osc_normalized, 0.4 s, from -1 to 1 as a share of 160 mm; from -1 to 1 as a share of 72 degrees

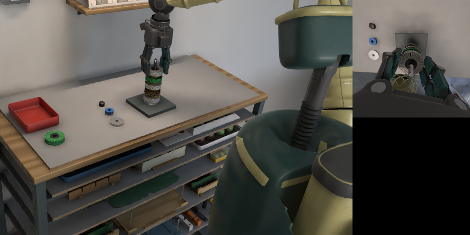R 671 64 157, 0 0 -100, 0 -100 0, 56. Camera -475 658 756, 73 -45 -52, -46 -88 12

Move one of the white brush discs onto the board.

[0.000, -0.001, 0.075, 0.000, 0.000, 0.000, 0.11]
